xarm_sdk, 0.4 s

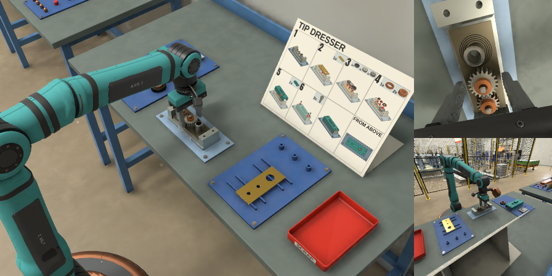R 624 -107 50, 0 0 -100, -94 35 0, 56. Camera -177 -740 1018, 56 40 -72, 52 -85 -7
arm.set_servo_cartesian([624.0, -107.5, 50.3, -179.9, 0.2, -110.3])
arm.set_gripper_position(433)

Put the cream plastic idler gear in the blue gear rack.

arm.set_servo_cartesian([623.6, -107.6, 45.3, -180.1, -0.2, -110.3])
arm.set_gripper_position(194)
